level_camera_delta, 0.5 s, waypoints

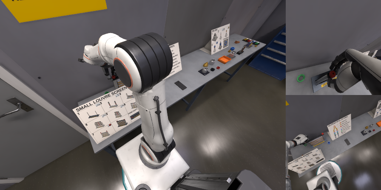R -235 545 610, 1 100 -1, 24 1 97, 34, tips 21 39 176, 33 94 178, 9 94 178, -14 57 94, -30 56 85. Base. Head -34 52. Camera 778, 0 79 62, 100 0 0

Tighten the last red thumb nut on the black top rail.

R502499499500437501501t500500500i500500500m500500500r500500500l500500500 B500500500
